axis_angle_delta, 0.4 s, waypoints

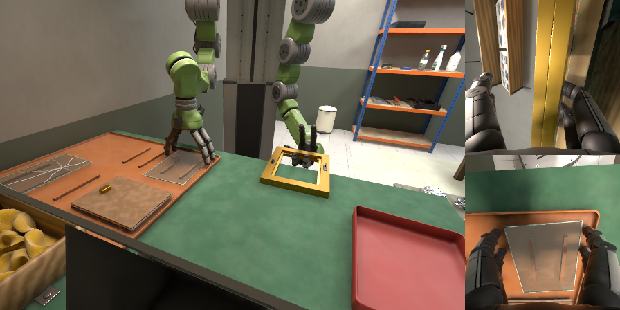R 417 -201 23, 0 0 -100, 35 94 0, 126, tips 18 -75 146, 18 73 147, -18 74 147, -18 -74 146. L 404 153 34, 83 -44 35, 31 -16 -94, 73, tips 18 4 145, 18 -85 142, -18 -90 139, -18 2 144. Base. Camera 1046 -39 340, -89 -3 -45, -5 100 2

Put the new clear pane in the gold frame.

right position: 0.1 0.1 -0.6; rotation: -0.91 0.42 0.05 0.1; thumb: 0.0 0.1 0.0; index: 0.0 0.3 -0.1; middle: 0.0 0.2 -0.1; ring: 0.0 0.0 0.0
left position: 0.0 0.0 0.0; rotation: 0.56 -0.81 0.16 0.1; thumb: 0.0 0.0 0.0; index: 0.0 0.0 0.0; middle: 0.0 -0.1 0.1; ring: 0.0 0.0 0.0
base: 0.0 0.0 0.0
